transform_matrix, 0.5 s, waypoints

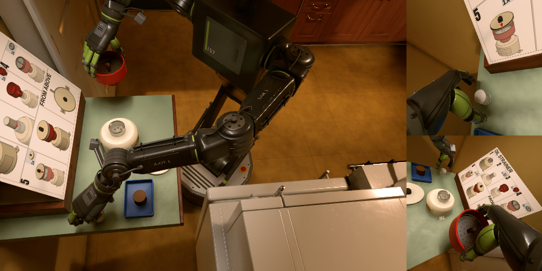R 381 -250 211, -1 0 -100, 100 5 -1, 96, tips 16 -9 124, 21 113 118, 4 112 123, -14 106 122, -28 107 101. L 701 44 67, -1 0 -100, -98 20 1, 82, tips 15 2 124, 24 -95 126, 6 -95 125, -10 -40 66, -21 -39 58. Base. Camera 716 389 879, -44 -30 -85, -66 74 8
right matrix: -0.046 0.999 -0.010 0.381 0.999 0.046 -0.003 -0.250 -0.003 -0.010 -1.000 0.211; gripper: 0.096; thumb: 0.016 -0.009 0.124; index: 0.021 0.113 0.118; middle: 0.004 0.112 0.123; ring: -0.014 0.106 0.122; little: -0.028 0.107 0.101
left matrix: -0.198 -0.980 -0.008 0.701 -0.980 0.198 0.002 0.044 0.000 0.008 -1.000 0.067; gripper: 0.082; thumb: 0.015 0.002 0.124; index: 0.024 -0.095 0.126; middle: 0.006 -0.095 0.125; ring: -0.010 -0.040 0.066; little: -0.021 -0.039 0.058
base: 0.000 0.000 0.000

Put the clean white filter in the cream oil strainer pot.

right matrix: -0.047 0.999 -0.009 0.380 0.999 0.047 -0.004 -0.249 -0.003 -0.010 -1.000 0.212; gripper: 0.091; thumb: 0.015 0.011 0.127; index: 0.020 0.104 0.121; middle: 0.005 0.101 0.124; ring: -0.013 0.104 0.122; little: -0.028 0.108 0.100
left matrix: -0.197 -0.980 0.000 0.702 -0.980 0.197 0.001 0.045 -0.001 0.000 -1.000 0.059; index: 0.023 -0.095 0.126; ring: -0.010 -0.041 0.065; little: -0.021 -0.039 0.059
